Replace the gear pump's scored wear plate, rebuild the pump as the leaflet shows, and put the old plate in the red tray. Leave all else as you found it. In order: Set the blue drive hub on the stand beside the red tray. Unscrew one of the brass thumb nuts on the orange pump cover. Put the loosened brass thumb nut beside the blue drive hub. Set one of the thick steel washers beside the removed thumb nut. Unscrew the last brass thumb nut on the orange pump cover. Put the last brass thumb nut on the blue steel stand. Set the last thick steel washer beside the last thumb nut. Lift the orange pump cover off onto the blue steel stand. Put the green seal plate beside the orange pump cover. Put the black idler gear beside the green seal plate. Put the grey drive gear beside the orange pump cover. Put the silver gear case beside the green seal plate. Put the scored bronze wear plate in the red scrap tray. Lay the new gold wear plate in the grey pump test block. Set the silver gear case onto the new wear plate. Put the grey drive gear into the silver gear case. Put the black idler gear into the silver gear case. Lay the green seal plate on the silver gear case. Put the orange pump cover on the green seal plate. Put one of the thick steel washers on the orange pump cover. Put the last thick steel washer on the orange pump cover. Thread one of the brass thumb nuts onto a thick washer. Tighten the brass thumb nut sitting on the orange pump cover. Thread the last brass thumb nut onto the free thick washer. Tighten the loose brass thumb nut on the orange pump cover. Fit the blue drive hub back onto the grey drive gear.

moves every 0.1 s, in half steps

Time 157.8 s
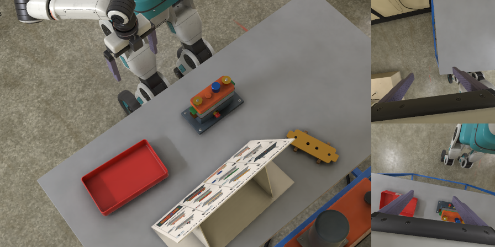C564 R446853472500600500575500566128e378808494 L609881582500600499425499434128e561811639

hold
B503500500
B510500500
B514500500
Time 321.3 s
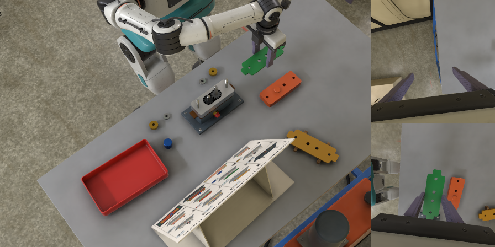C564 R544894500500600499563500422055e474822474 L630881559500600499425499434128e581811615

R500568500
R501560498
R501550498
R500536500
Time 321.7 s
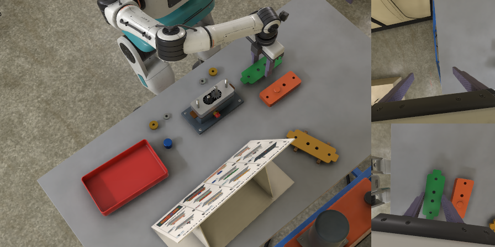C564 R544908499500600500563500422055e475828472 L630881559500600499425499434128e581811615

R500526500
R500518500
R500510500
hold
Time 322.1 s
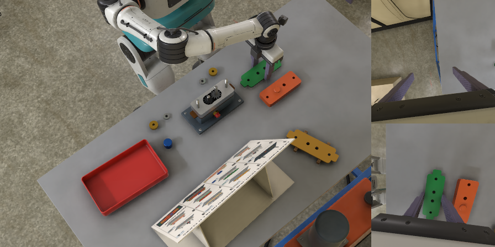C564 R544912499500600500563500422055e476830472 L630881559500600499425499434128e581811615

hold
R500500500500500500519
hold
hold
hold
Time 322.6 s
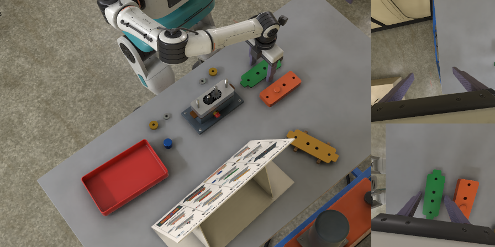C564 R544912499500600500563500422074e476830472 L630881559500600499425499434128e581811615

hold
hold
R499480502
R499458502
R500440500
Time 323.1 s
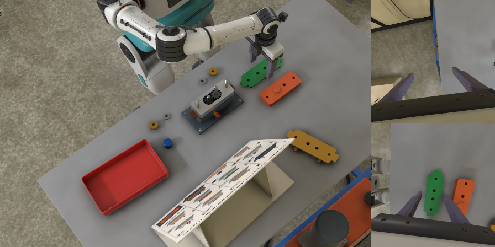C564 R544906500500600500563500422074e475828472 L630881559500600499425499434128e581811615

R501430498
R501422498
R498416496
R486416488e480460508
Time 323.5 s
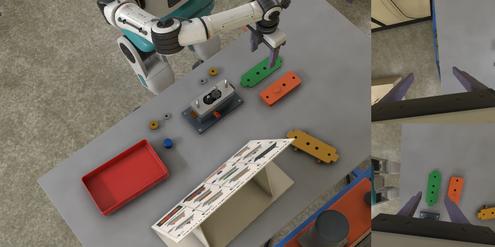C564 R543888499500600500563500422074e473821474 L630881559500600499425499434128e581811615

R474422481500500500471
R462440467
R449458454
R441476449
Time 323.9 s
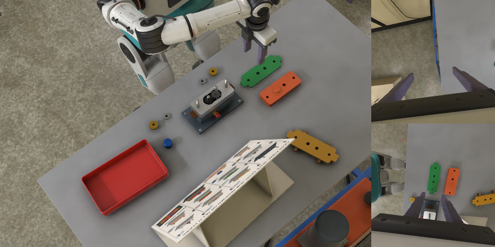C564 R534876491501600500563499422045e463815471 L630881559499600499425499434128e581811615

R436490448
R434498447
R436502445e433502470
R436504445
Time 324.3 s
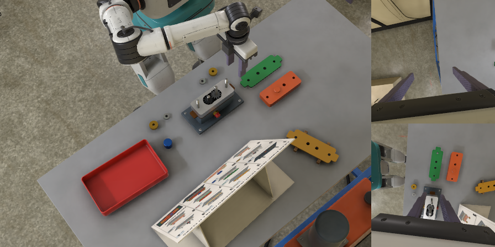C564 R519876479501600500563499422045e448815463 L630881559499600499425499434128e581811615

R437502446
R436500448
R437500451
R446510455
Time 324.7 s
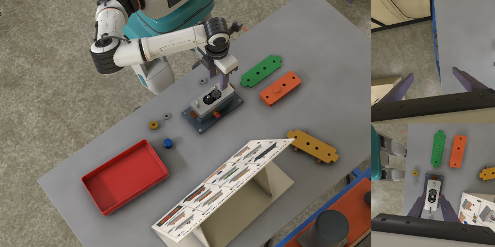C564 R505876467501600500563499422045e433818458 L630881559499600499425499434128e581811615

R458520462
R471530476e471512493
R483534486
R492526494
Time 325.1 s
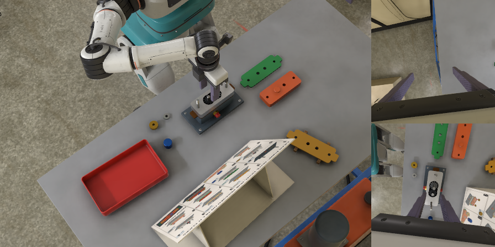C564 R500883463500600500563499422045e425822456 L630881559500600499425499434128e581811615

R498518499
R500510500
hold
hold
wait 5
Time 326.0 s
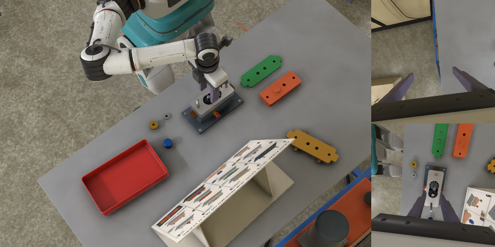C564 R499884463500600500563500422045e425823455 L630881559500600499425499434128e581811615

hold
R500506500500500500481
R500512500
R498518499
R498520499
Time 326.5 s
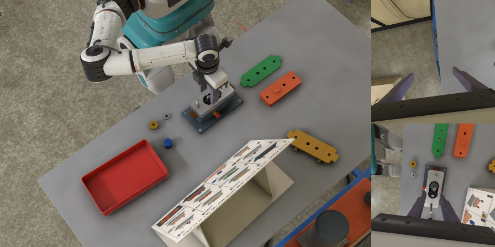C564 R499887462500600499563499422045e425824455 L630881559500600499425499434128e581811615

R500520500
R500520500
R498518499
R498514499
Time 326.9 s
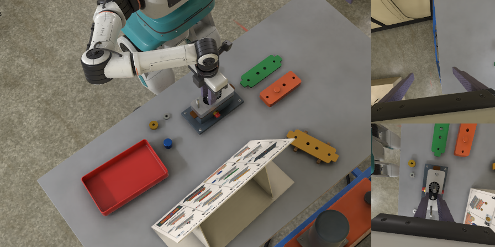C564 R499891462500600500563499422026e425826454 L630881559500600499425499434128e581811615

R499508502
hold
R500500500
hold
R500500500500500500474
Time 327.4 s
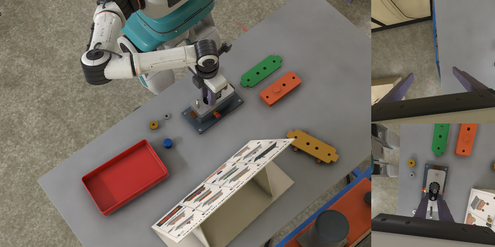C564 R499892462500600500563500422026e425826454 L630881559500600499425499434128e581811615

hold
R500500500
hold
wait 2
R500496500
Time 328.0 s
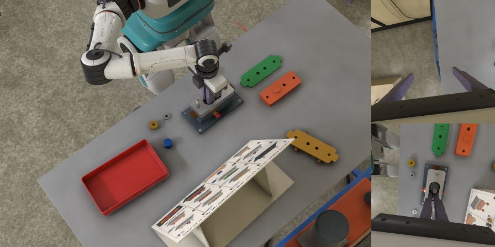C564 R499892462500600500563500422009e425826454 L630881559500600499425499434128e581811615

R500490500
R500486500
R500486500
R500484500
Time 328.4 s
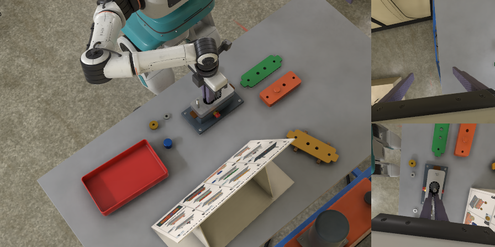C564 R499889462500600500563500422009e425826454 L630881559500600499425499434128e581811615

R498480499
R499478497
R501476498
R500478500
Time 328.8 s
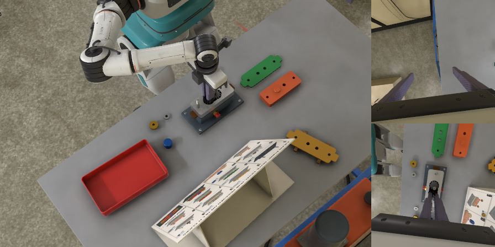C564 R499885462500600500563499422009e425824455 L630881559500600499425499434128e581811615

R499478502
R497480501
R498480499e500486507
R500480500
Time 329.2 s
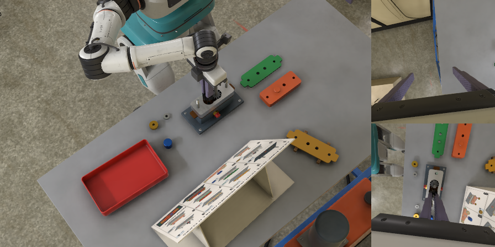C564 R499880462500600500562499422009e424822456 L630881559500600499425499434128e581811615

R502480501
R502482501
R500484500
R500486500
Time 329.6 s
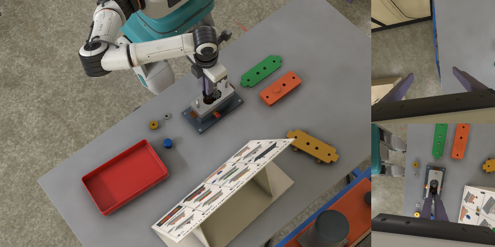C564 R499877462500600500563499422009e425820457 L630881559500600499425499434128e581811615

R499490502
R499494502
hold
hold
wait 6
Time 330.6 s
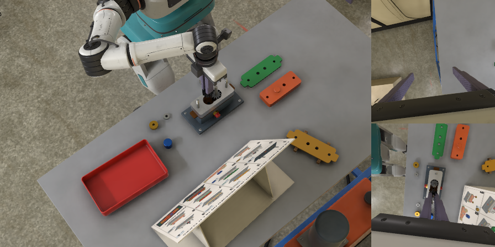C564 R499876462500600500563500422009e425820457 L630881559500600499425499434128e581811615

R500480500
R502460501
R510444507
R517442514
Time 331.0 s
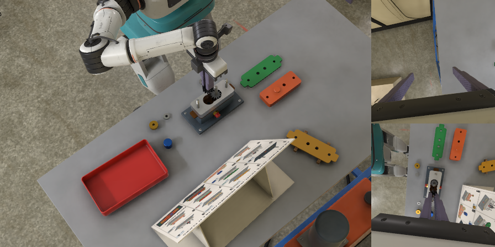C564 R500868463500600500562500422009e427817458 L630881559500600499425499434128e581811615

R535462530
R551484543e551476517
R558498550
R559500549
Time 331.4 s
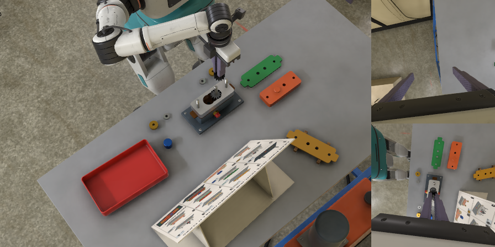C564 R510863471500600499563500422009e437812462 L630881559500600499425499434128e581811615

R558500550
R559500551
R559500551e559488530
R559500549
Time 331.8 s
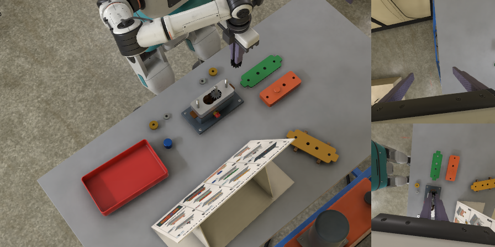C564 R523863483500600500563500422009e451810467 L630881559500600499425499434128e581811615

R558502546
R559508549
R556522546
R550538540
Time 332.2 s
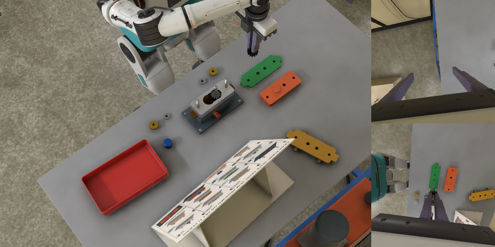C564 R536866493500600500563500422009e464810475 L630881559500600499425499434128e581811615

R536556526
R520568513e518520498
R507574507
R502572501
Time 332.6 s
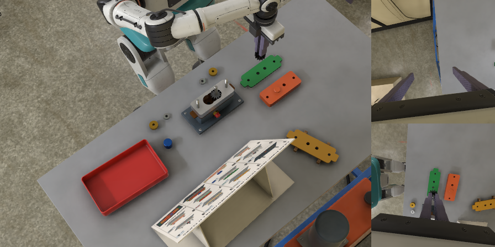C564 R541880497500600499563500422009e470815475 L630881559500600499425499434128e581811615

R498568499
R498560499
R500548500
R500540500
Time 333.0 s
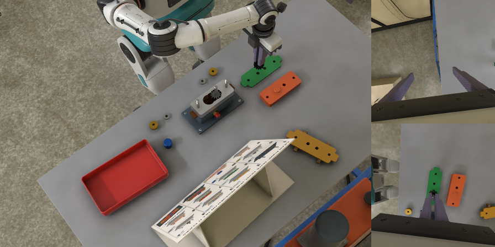C564 R541894497500600500563500422009e471821472 L630881559500600499425499434128e581811615

R499528502
R499518502
hold
hold
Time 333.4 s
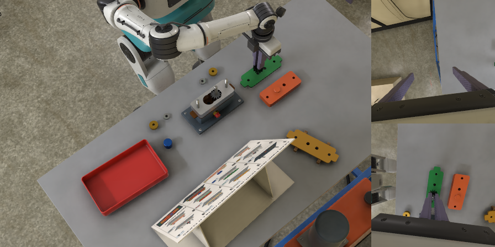C564 R541899497500600500563500422009e471823471 L630881559500600499425499434128e581811615

R500498500
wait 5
R500500500
hold
R501502498
R501506496
hold
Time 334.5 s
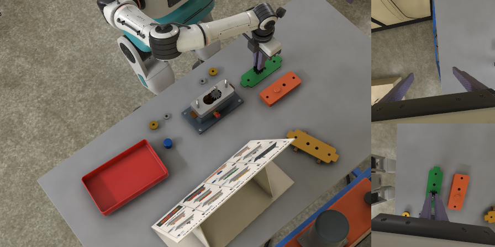C564 R541899497500600500563500422009e471823471 L630881559500600499425499434128e581811615

hold
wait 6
R500500500
R500502500
R500504500
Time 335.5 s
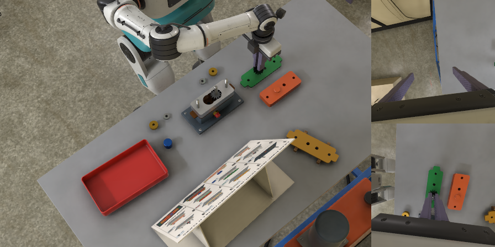C564 R541900497500600500563500422009e471824471 L630881559500600499425499434128e581811615

R500504500
R500504500
R500504500
R500504500
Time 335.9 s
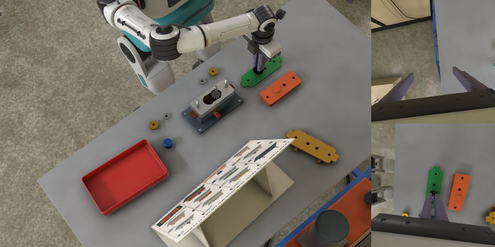C564 R541901497500600500563500422009e471824471 L630881559500600499425499434128e581811615

R499504502
hold
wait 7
R500500500500500500514
R500500500500500500513
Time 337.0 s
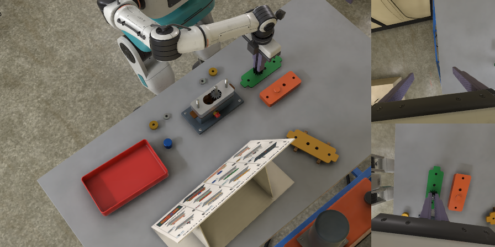C564 R541902497500600500563499422009e471824471 L630881559500600499425499434128e581811615

hold
hold
hold
hold
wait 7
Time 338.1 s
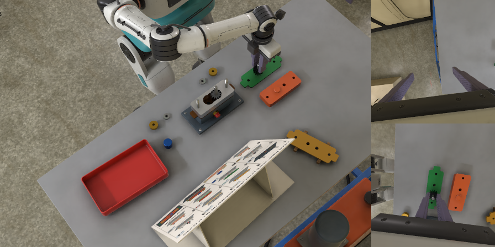C564 R541902497500600500563499422022e471824471 L630881559500600499425499434128e581811615

R500482500
R501462498
R501442498
R498428499e493466514
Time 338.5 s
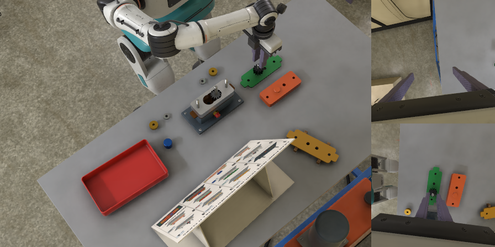C564 R541892497501600500563499422022e471821471 L630881559500600499425499434128e581811615

R495424497
R487426491500500500504
R469436477
R454452465
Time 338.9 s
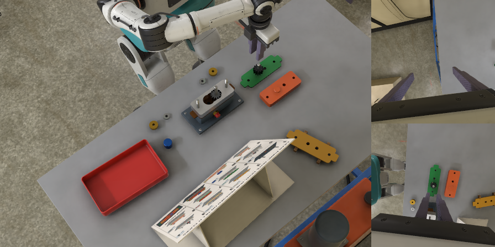C564 R536877493501600500562499422022e466814472 L630881559499600499425499434128e581811615

R444474454
R439490447
R436500445e434500469
R436500445
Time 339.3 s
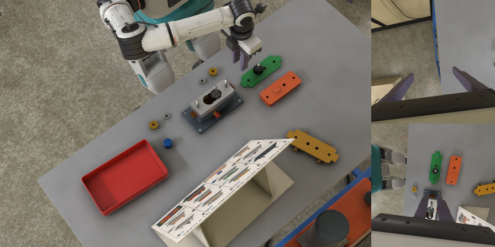C564 R522874482501600500562499422026e451814465 L630881559499600499425499434128e581811615

R437498446
R437500446
R439508450
R445516456
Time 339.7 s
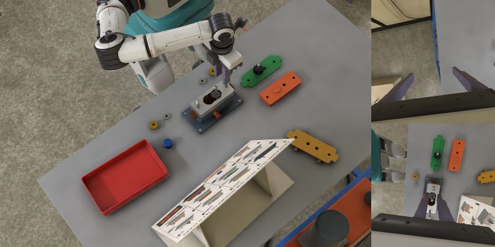C564 R509875470501600500562499422026e436816459 L630881559499600499425499434128e581811615

R463534473
R483548486e484514492
R494546494
R498536499
